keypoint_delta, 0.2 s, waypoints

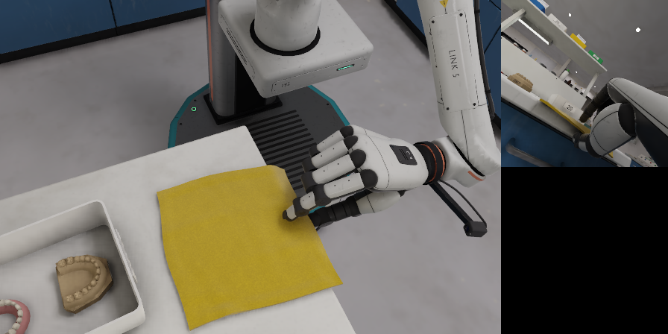R 99 594 316, -83 50 -26, -48 -87 -14, 14, tips 21 40 177, 22 88 179, 9 62 106, -14 57 94, -30 55 85. Camera 600, 3 83 56, 100 -4 0

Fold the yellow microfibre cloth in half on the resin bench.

R504494502494489498506511502t500508500i502489500m500500500r500500499l500500499
